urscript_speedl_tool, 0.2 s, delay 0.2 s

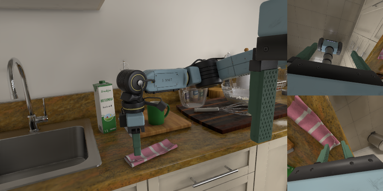R -39 284 519, 0 100 0, 12 0 -99, 39. L 140 85 123, 0 100 0, -36 0 93, 110. Camera 343, -1 22 97, 100 6 0

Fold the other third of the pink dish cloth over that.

speedl(in_tool([0.102, 0.020, -0.166, 0.00, -0.02, 0.00]), a=5) # right
rq_move(32) # right
speedl(in_tool([0.000, 0.000, 0.000, 0.00, 0.00, 0.00]), a=5) # left
rq_move(0) # left
